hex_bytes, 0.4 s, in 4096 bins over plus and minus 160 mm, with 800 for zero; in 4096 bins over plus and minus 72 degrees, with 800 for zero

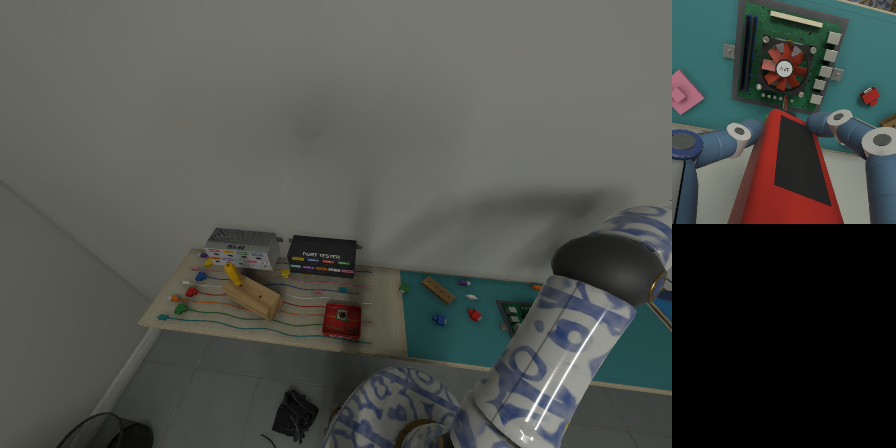R 651 529 300, 0 100 0, -91 0 42, 40, tips 0 -27 145, 28 12 146, -23 14 145. Base. Head 25 45. Camera 754, 0 71 71, 100 0 0

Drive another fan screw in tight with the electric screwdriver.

74C5F97FF80B7FF86AD17800800800800800800800800800800800800800800
